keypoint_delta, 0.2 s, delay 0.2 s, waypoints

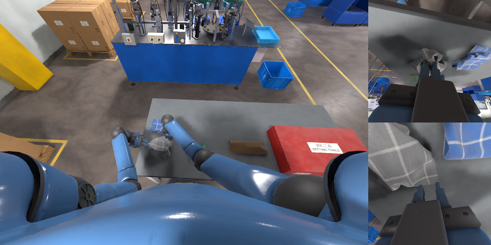R -99 832 393, 0 100 0, 4 0 100, 31. L -259 807 328, 50 86 6, 3 -9 100, 9. Base. Head 0 58. Camera 1682, 0 85 53, 100 0 0

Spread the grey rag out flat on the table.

R500505500 L501500501499499495499499504 B500500500 E504500
